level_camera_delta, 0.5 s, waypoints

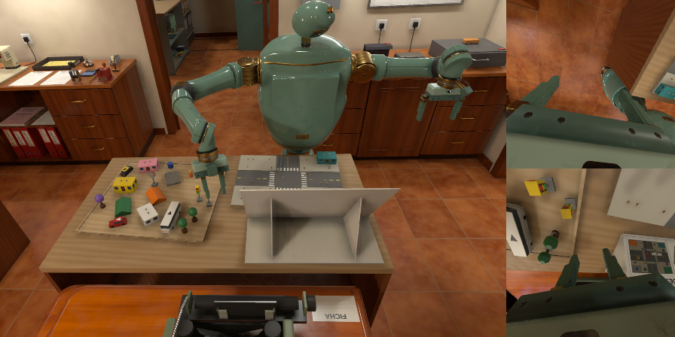R -157 692 783, 10 96 -26, 94 0 33, 44. L 647 569 1023, 0 100 0, -100 0 2, 110. Base. Camera 812, -3 61 79, 100 4 0

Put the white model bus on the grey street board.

R355517485497546500500 L500500500 B500500500
